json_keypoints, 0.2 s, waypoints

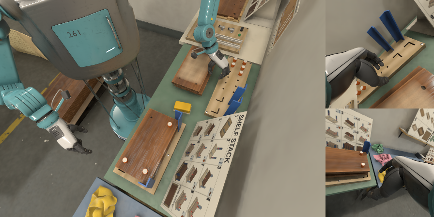R 433 -163 221, -1 25 -97, 100 -1 -1, 47, tips 16 4 125, 16 89 125, 6 44 74. L 325 488 119, 0 0 -100, -81 -58 0, 36, tips 15 -22 124, 24 -72 125, 6 -72 125. Base. Camera 719 62 808, -43 13 -89, 41 91 -6
{"right": {"points": [434.2, -192.9, 337.3, 399.5, -162.5, 221.6, 466.4, -163.2, 220.7], "thumb": [15.7, 4.5, 124.6], "index": [15.5, 89.2, 125.1], "middle": [5.9, 43.5, 74.1]}, "left": {"points": [325.1, 487.4, 239.2, 302.1, 471.5, 119.3, 347.3, 503.7, 119.2], "thumb": [15.3, -21.5, 124.4], "index": [24.1, -71.9, 125.2], "middle": [6.0, -72.2, 125.0]}, "base": [0.0, 0.0, 0.000]}

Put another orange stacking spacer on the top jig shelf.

{"right": {"points": [434.1, -192.8, 337.4, 399.6, -162.5, 221.6, 466.3, -163.2, 220.8], "thumb": [15.8, 4.3, 124.6], "index": [16.4, 89.0, 125.5], "middle": [5.9, 43.5, 73.8]}, "left": {"points": [317.7, 538.1, 235.7, 296.4, 520.0, 115.8, 338.4, 556.4, 115.7], "thumb": [15.3, -21.1, 124.5], "index": [24.1, -71.7, 125.2], "middle": [6.0, -72.3, 125.0]}, "base": [0.0, -0.1, 0.000]}
